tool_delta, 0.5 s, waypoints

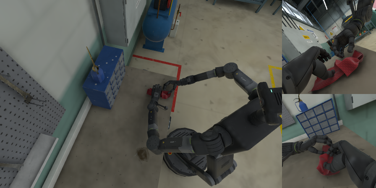R 269 1124 646, -57 49 -66, -80 -15 58, 30, tips 15 24 124, 21 70 125, 4 69 125, -12 70 121, -27 72 109. L 199 1136 656, 17 71 68, -17 70 -69, 42, tips 15 -19 124, 21 -75 126, 4 -75 125, -12 -76 122, -28 -78 109. Camera 1169, 3 88 48, 100 -4 0

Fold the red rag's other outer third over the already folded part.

R501500486500500500501t500500500i500501500m500499500r500500500l500500500 L500505503500500500513t500513500i500500500m500500500r500500500
